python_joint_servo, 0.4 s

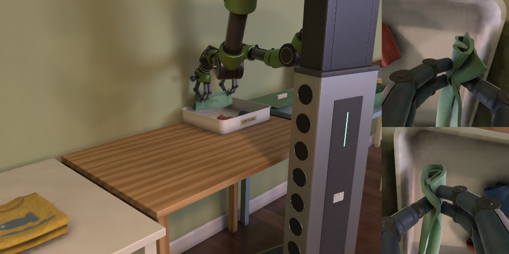R joints -5 30 63 17 -57 152, 709 -135 116, 0 0 -100, -88 -48 0, 0, tips 0 -19 143, 12 -2 144, -12 -3 145. L joints -20 26 70 -24 -64 -141, 663 49 115, 0 0 -100, 97 25 0, 2, tips 0 19 143, 12 0 145, -12 0 145. Torso joints 699. Base. Camera -1006 971 589, 85 -43 -31, -46 -89 -1
right.servo_j([-0.093, 0.532, 1.103, 0.303, -1.001, 2.656])
right.gripper.move(0.000)
right.move_thumb(0.000, -0.019, 0.143)
right.move_index(0.012, -0.002, 0.144)
right.move_middle(-0.012, -0.003, 0.145)
left.servo_j([-0.354, 0.462, 1.215, -0.422, -1.109, -2.458])
left.gripper.move(0.002)
left.move_thumb(0.000, 0.019, 0.143)
left.move_index(0.012, 0.000, 0.145)
left.move_middle(-0.012, 0.000, 0.145)
torso.move(0.699)
base.move(0.000, 0.000, 0.000)

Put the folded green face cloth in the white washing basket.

right.servo_j([-0.089, 0.497, 1.009, 0.336, -0.875, 2.600])
right.move_thumb(0.000, 0.000, 0.134)
right.move_index(0.012, -0.016, 0.136)
right.move_middle(-0.012, -0.019, 0.135)
left.servo_j([-0.371, 0.430, 1.116, -0.466, -0.994, -2.372])
left.gripper.move(0.000)
left.move_thumb(0.000, 0.001, 0.136)
left.move_index(0.012, 0.015, 0.137)
left.move_middle(-0.012, 0.015, 0.136)
